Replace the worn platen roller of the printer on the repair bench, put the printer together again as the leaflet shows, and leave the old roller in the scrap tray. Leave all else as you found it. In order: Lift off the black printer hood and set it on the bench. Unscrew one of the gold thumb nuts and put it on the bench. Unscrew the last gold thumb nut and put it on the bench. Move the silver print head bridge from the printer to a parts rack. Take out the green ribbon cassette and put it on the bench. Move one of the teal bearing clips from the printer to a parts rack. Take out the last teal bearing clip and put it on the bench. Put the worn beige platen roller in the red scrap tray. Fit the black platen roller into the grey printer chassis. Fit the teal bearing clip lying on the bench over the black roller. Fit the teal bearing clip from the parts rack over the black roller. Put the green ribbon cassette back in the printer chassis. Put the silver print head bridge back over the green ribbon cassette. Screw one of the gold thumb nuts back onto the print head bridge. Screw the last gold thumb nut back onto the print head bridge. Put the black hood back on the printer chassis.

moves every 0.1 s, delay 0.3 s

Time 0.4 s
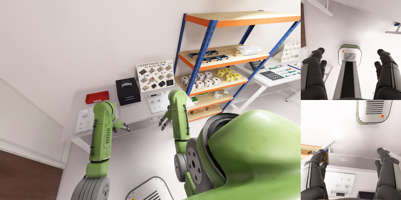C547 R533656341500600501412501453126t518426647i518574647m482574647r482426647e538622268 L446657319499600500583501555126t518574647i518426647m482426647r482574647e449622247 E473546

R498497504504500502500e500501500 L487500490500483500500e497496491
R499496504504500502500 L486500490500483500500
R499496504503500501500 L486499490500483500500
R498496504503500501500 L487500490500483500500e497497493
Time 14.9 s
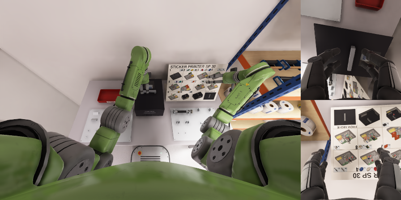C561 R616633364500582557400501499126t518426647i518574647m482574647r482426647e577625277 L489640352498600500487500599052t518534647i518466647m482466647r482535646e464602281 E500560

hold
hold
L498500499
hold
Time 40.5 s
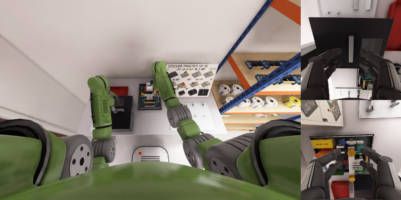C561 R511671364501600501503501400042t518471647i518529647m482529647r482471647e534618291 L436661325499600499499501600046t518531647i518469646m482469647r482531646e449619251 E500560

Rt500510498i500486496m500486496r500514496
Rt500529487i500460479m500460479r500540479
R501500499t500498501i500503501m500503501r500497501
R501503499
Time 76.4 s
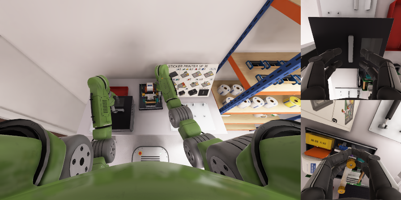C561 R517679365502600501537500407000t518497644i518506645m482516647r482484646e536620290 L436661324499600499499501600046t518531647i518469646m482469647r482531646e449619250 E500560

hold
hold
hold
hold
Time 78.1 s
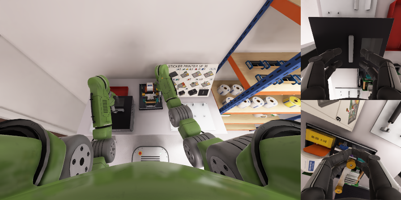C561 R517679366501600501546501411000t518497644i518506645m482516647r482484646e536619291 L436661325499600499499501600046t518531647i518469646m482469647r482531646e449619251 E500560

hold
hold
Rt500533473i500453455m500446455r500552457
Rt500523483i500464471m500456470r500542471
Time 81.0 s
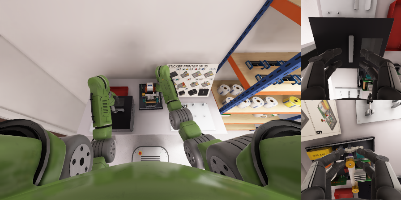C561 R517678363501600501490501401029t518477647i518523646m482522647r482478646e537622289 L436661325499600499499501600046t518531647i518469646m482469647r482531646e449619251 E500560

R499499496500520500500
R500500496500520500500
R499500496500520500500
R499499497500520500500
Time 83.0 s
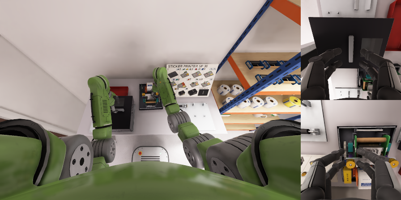C561 R513678360501600499400501493029t518477647i518523646m482522646r482478646e536627286 L436661325499600499499501600046t518531647i518469646m482469647r482531646e449619251 E500560

hold
R501500499
R501499499
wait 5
Rt500505500i500496500m500496500r500504500
hold
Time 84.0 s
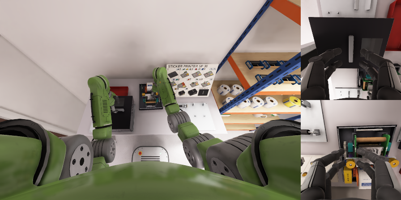C561 R513678360501600499400501494029t518477647i518523646m482522646r482478646e536627287 L436661325499600499499501600046t518531647i518469646m482469647r482531646e449619251 E500560

Rt500505500i500496500m500496500r500504500
Rt500505500i500496500m500496500r500499500
Rt500505500i500496500m500496500
Rt500505500i500496500m500501500
Rt500505500i500496500m500501500
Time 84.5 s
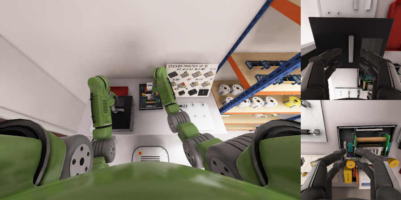C561 R513678360501600499400501494020t518483647i518519646m482519646r482480646e536627287 L436661325499600499499501600046t518531647i518469646m482469647r482531646e449619251 E500560

Rt500505500i500496500
Rt500505500i500496500
Rt500505500i500496500
Rt500504500i500496500
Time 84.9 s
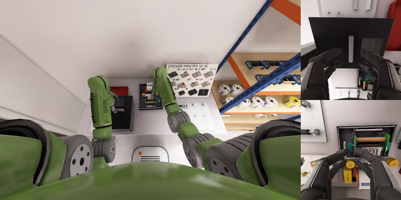C561 R513678360501600499400501494008t518489647i518514646m482519647r482479646e536627287 L436661325499600499499501600046t518531647i518469646m482469647r482531646e449619251 E500560

Ri500496500
Ri500496500
Ri500495500
Rt500505498i500495498m500494499r500505499
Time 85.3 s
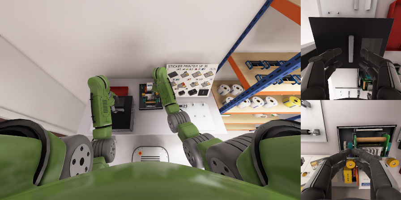C561 R513678360501600499400501494000t518495647i518509647m482519647r482479646e536627287 L436661325499600499499501600046t518531647i518469646m482469647r482531646e449619251 E500560

Rt500516491i500479488m500477490r500522491
Rt500528481i500463473m500461477r500539478
Rt500535473i500454460m500452465r500548467
Rr500547467
R501499500
hold
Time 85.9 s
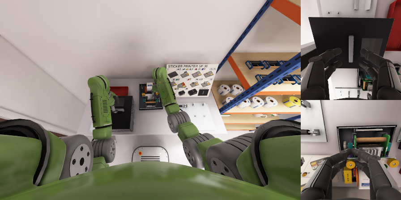C561 R513678360501600499400501494000t518497646i518507646m482516646r482482645e536627286 L436661325499600499499501600046t518531647i518469646m482469647r482531646e449619251 E500560

R501499499
hold
hold
hold
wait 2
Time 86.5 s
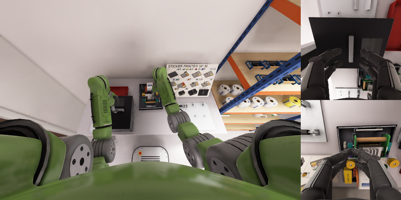C561 R513678360501600499400501494000t518498645i518507646m482516645r482483645e536627287 L436661325499600499499501600046t518531647i518469646m482469647r482531646e449619251 E500560

hold
R502499499500495500500
R503499500500490500500
R503499500500488500500
R503499500501487500500
R503499501501487500500
R502499502500487500500r500546468
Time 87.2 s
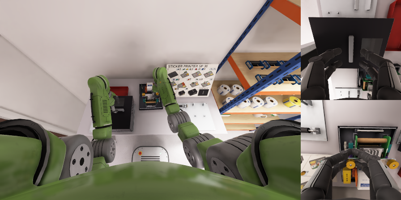C561 R514678360501600499401501488000t518498645i518507646m482516645r482483645e536627287 L436661325499600499499501600046t518531647i518469646m482469647r482531646e449619251 E500560

R502499502500487500500
R502499502501487500500
R501499502501487500500
R501499502500488500500
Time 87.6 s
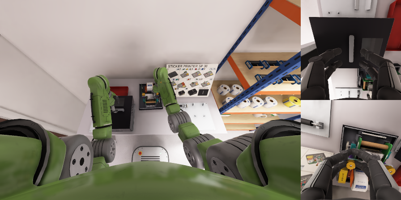C560 R514678360501600499404501471000t518498645i518507646m482516645r482483645e536627287 L436661325499600499499501600046t518531647i518469646m482469647r482531646e449619252 E500560

R500499502500492500500
hold
hold
R499499503501496500500
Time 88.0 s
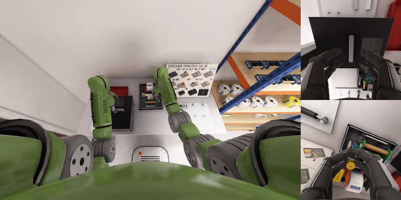C560 R515678360501600499411500455000t518498645i518507646m482515645r482483645e537626287 L436661325499600499499501600046t518531647i518469646m482469647r482531646e449619252 E500560

R499499504501493500500
R499499504500491500500
R499499504500492500500
R498499504
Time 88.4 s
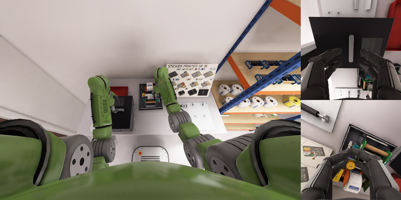C560 R515678361501600499413500452000t518498645i518507646m482515645r482483645e536626287 L436661325499600499499501600046t518531647i518469646m482469647r482531646e449619252 E500560

R498499504501498500500
hold
hold
R498499503t500529478i500458466m500457470r500543472
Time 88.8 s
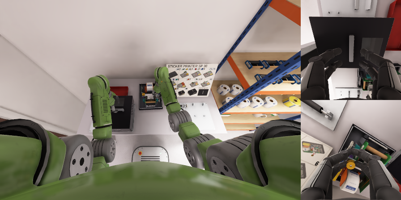C560 R515679361501600499417500444000t518498645i518507646m482516645r482483645e536626288 L436661326499600499499501600046t518531647i518469646m482469647r482531646e448620252 E500560

R498499502t500512490i500476484m500473486r500527487
R499498501t500491500i500503498m500495499r500506499
R499498500t500483501i500513501m500504501r500497501
Rt500486502m500504501r500497501
Rr500498501
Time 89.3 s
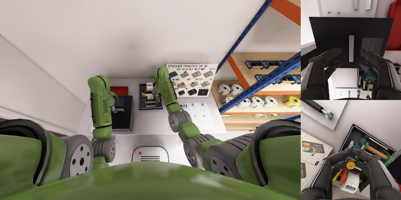C560 R515678361501600499418500443000t518496645i518506645m482516646r482483645e536626288 L436661325499600499499501600046t518531647i518469646m482469647r482531646e448620252 E500560

Rm500502501
Rm500502500r500501500
Ri500501500
R501500498m500501500
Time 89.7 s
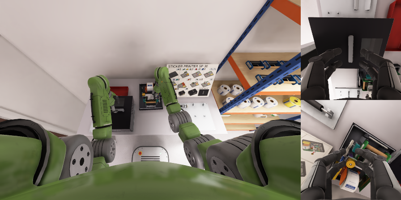C561 R516678360501600500418501443021t518481646i518518646m482520647r482479647e537626286 L436661325499600499499501600046t518531647i518469646m482469647r482531646e449619251 E500560

Rt500503500i500498500m500497500
R501500499t500505500i500495500m500495500
Rm500495500
Rt500505500i500495500m500495500
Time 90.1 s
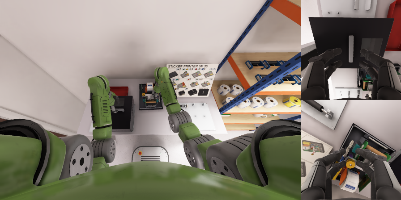C561 R516678360501600500418501443023t518481647i518519646m482521647r482479647e537626286 L436661325499600499499501600046t518531647i518469646m482469647r482531646e449619251 E500560

Rt500505500i500495500m500499500
Rt500505500i500495500
R502500499t500505500i500495500
Rt500505500i500495500
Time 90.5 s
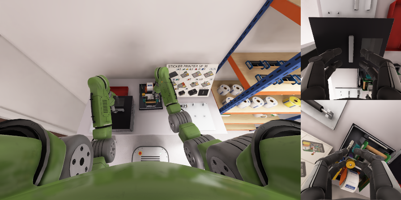C561 R516678360501600500418500443011t518487647i518514646m482518647r482479647e537626287 L436661325499600499499501600046t518531647i518469646m482469647r482531646e449619251 E500560

Rt500505500i500495500
Rt500502500i500497500
Rt500505497i500492496m500489496r500510497
Rt500513492i500480488m500477490r500522491
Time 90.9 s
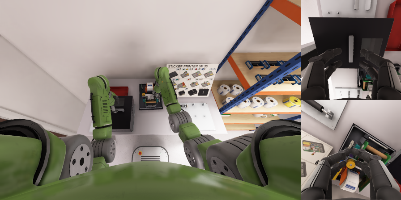C561 R516678360501600500418500443000t518493647i518508647m482518647r482479647e537626286 L436661325499600499499501600046t518531647i518469646m482469647r482531646e449619251 E500560

Rt500520487i500470480m500467482r500533483
Rt500521487i500469479m500465481r500534482
hold
Rm500466482
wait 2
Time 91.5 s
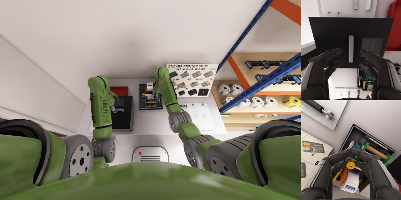C561 R516678360501600500418500443000t518496645i518506645m482516646r482483646e537626286 L436661325499600499499501600046t518531647i518469646m482469647r482531646e449619251 E500560

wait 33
R500499500
hold
hold
hold
hold
hold
hold
hold
hold
hold
hold
hold
hold
R500500501500496500500
R501500501500492500500
R501500501500490500500
R501500501500490500500
R501500500500490500500
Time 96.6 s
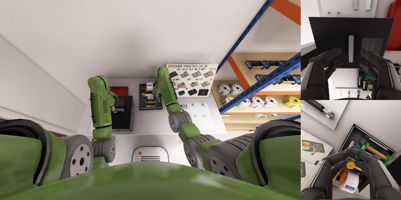C560 R516678361501600499420500440000t518496645i518506645m482516646r482483646e537626287 L436661325499600499499501600046t518531647i518469646m482469647r482531646e449619252 E500560

R501500500500490500500
R501500500500490500500
R501500500500490500500
R501500500501490500500
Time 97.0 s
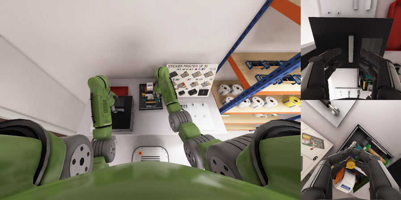C561 R516678361501600500429500430000t518496645i518506645m482516646r482483646e537625287 L436661325499600499499501600046t518531647i518469646m482469647r482531646e449619251 E500560

R501500500501491500500
R501499499500494500500
hold
hold
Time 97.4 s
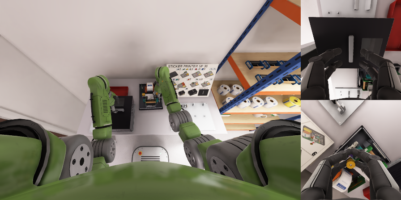C561 R517678362501600500439501421000t518496645i518506645m482516646r482482646e537625287 L436661325499600499499501600046t518531647i518469646m482469647r482531646e449619251 E500560

hold
hold
hold
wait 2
R501500499500495500500
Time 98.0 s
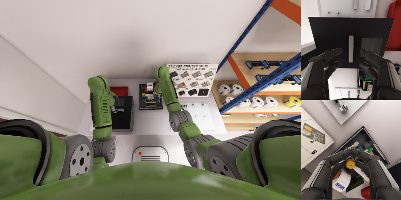C561 R517678361501600500441501419000t518496645i518506645m482516646r482482646e537625287 L436661325499600499499501600046t518531647i518469646m482469647r482531646e449619251 E500560

R501499500500492500500
R501499500500490500500
R501499500500490500500
R501499500500490500500
R501499500500490500500
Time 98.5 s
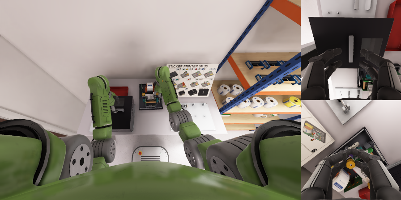C561 R517678362501600500446500416000t518496645i518506645m482516646r482482646e537625287 L436661325499600499499501600046t518531647i518469646m482469647r482531646e449619251 E500560

R501500500501490500500
R501500500501490500500
R501499500500490500500
R501499500500491500500
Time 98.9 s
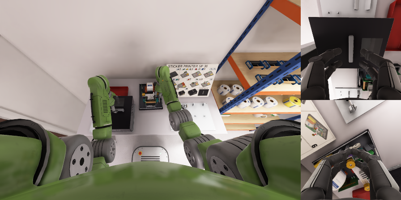C561 R517678362501600500459500409000t518496645i518506645m482516646r482482646e537624288 L436661325499600499499501600046t518531647i518469646m482469647r482531646e449619251 E500560

R501499500500494500500
hold
R500499499
hold
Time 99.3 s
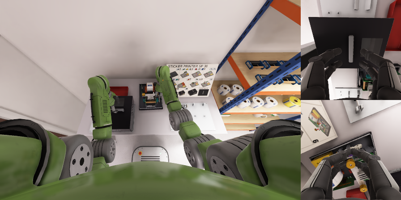C561 R517678363501600500470501404000t518496645i518506645m482516646r482482646e537623288 L436661325499600499499501600046t518531647i518469646m482469647r482531646e449619251 E500560

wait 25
R501499499500496500500t500524484i500465474m500461476r500538478
R501499500500492500500t500531477i500457463m500453465r500547467
R501499500500490500500t500532476i500456461m500452464r500548465
R501499500500490500500
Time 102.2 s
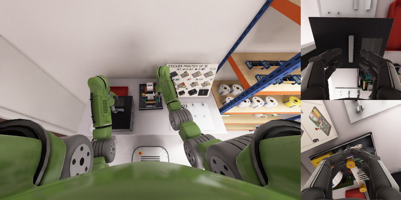C561 R517678363501600500471501404000t518496645i518506645m482516646r482482646e537623288 L436661325499600499499501600046t518531647i518469646m482469647r482531646e449619251 E500560

R501499500500490500500t500531476i500456461m500452464
R500499500500490500500
R500499500501490500500
R500499500501491500500
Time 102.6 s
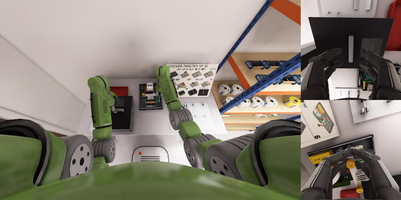C561 R518678363501600500483500401000t518497645i518505645m482516646r482483645e537623289 L436661325499600499499501600046t518531647i518469646m482469647r482531646e449619251 E500560

R500499500500491500500
R500499500500491500500
R500499499500494500500
hold
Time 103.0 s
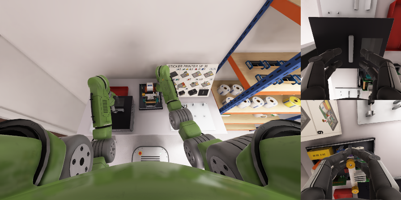C561 R518678364501600501496501400000t518497644i518506645m482515646r482483645e537622289 L436661325499600499499501600046t518531647i518469646m482469647r482531646e449619251 E500560

hold
hold
hold
hold
